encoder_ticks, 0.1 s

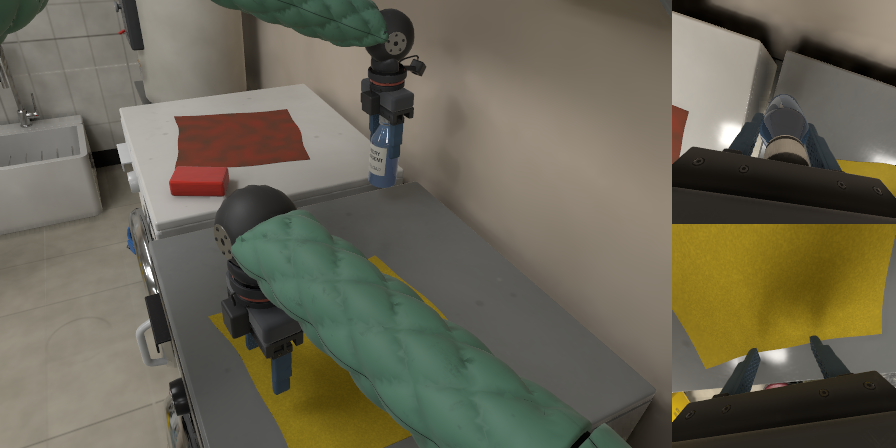R joints 83 7 -91 112 82 -91 99, 525 222 45, 0 0 -100, 11 -99 0, 70. L joints -58 130 38 77 115 -66 17, 893 576 116, 6 0 -100, 6 -100 0, 57. Torso joints 621. Camera 409 -194 560, 36 73 -58, 90 -43 3
2993,2133,1015,3326,2987,1015,3169,70,1383,3527,2482,2919,3362,1292,2237,57,621

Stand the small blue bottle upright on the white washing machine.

2993,2133,1016,3326,2987,1014,3169,70,1387,3515,2458,2875,3380,1290,2199,47,621
